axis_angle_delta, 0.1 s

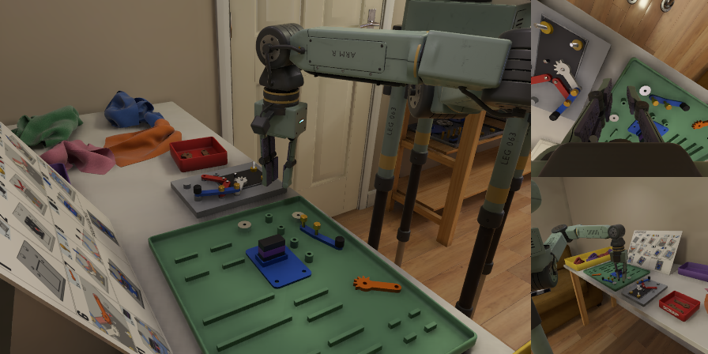R 554 -173 77, 0 0 -100, -17 99 0, 24. Camera 1118 265 436, -68 -57 -45, -64 76 1

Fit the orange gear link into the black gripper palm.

position: 1.6 5.5 -0.1; rotation: 0.00 0.00 1.00 22.5
